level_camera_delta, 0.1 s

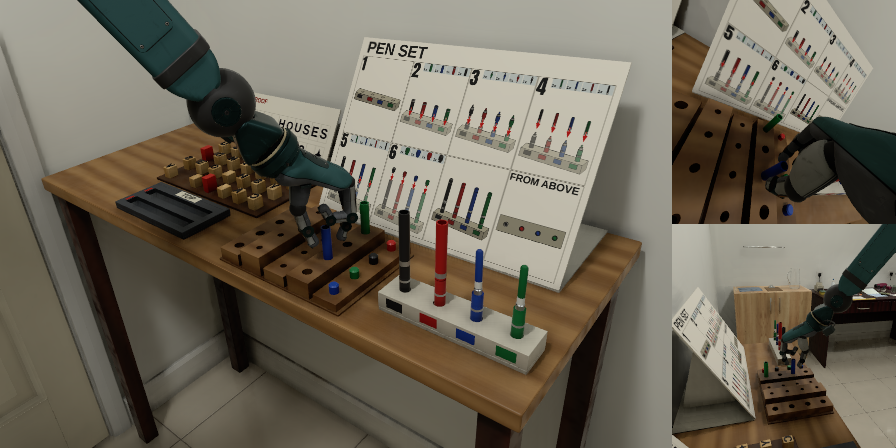R -38 389 673, 0 100 0, 95 0 32, 13, tips 15 27 125, 15 67 126, 6 43 74. Camera 1257, -3 48 87, 100 7 0

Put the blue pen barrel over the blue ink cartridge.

R500500500500500500491t500507500i500494500m500500500
